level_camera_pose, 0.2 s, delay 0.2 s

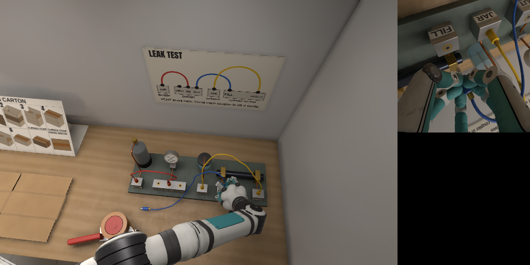R 107 925 311, -24 72 66, -24 -70 67, 14, tips 0 -13 142, 9 -4 140, 13 9 143, -13 9 143, -9 -3 140. Base. Camera 1069, 0 85 53, 100 0 0
R527731328476572566476430567014t500500500i500500500m500500500r500500500l500500500 B500500500

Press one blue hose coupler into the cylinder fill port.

R526737329478564574482423561001t500502499i497502498m490496495r510496495l502501499
